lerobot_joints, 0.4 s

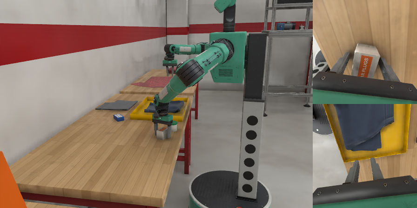R joints 76 57 -76 116 -96 95 -40, 517 -275 251, 0 -1 -100, 99 14 0, 28. L joints 56 78 -97 121 60 -60 -51, 364 401 18, 0 0 -100, 97 -23 0, 75. Torso joints 719. Base. Camera -88 1759 604, 32 -91 -27, -94 -33 -2
{"right_j1.pos": 76.2, "right_j2.pos": 57.1, "right_j3.pos": -76.1, "right_j4.pos": 115.9, "right_j5.pos": -96.2, "right_j6.pos": 95.3, "right_j7.pos": -40.3, "right_grip.pos": 26, "left_j1.pos": 55.8, "left_j2.pos": 78.2, "left_j3.pos": -97.3, "left_j4.pos": 121.2, "left_j5.pos": 59.8, "left_j6.pos": -60.2, "left_j7.pos": -51.4, "left_grip.pos": 68, "t1.pos": 719.3, "forward.pos": 0.0, "left.pos": 0.0, "turn_left.pos": 0.0}

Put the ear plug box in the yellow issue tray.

{"right_j1.pos": 76.3, "right_j2.pos": 57.0, "right_j3.pos": -76.1, "right_j4.pos": 115.9, "right_j5.pos": -96.2, "right_j6.pos": 95.3, "right_j7.pos": -40.3, "right_grip.pos": 26, "left_j1.pos": 55.8, "left_j2.pos": 78.4, "left_j3.pos": -97.2, "left_j4.pos": 121.0, "left_j5.pos": 60.6, "left_j6.pos": -59.8, "left_j7.pos": -52.6, "left_grip.pos": 31, "t1.pos": 719.3, "forward.pos": -0.1, "left.pos": 0.1, "turn_left.pos": 0.0}
